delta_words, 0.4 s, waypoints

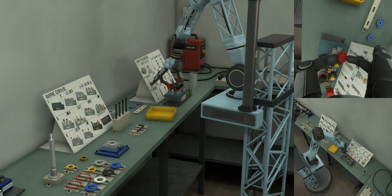R 129 689 2601, -21 98 3, -97 -22 13, 23, tips 0 -26 158, 30 102 174, 0 20 158, -30 95 176. Base. Camera 809, 0 28 96, 100 1 0

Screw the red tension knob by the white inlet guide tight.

R down 1 away 3 cw 31 close 15t500509496i500506496m500489495r500500500 B500500500
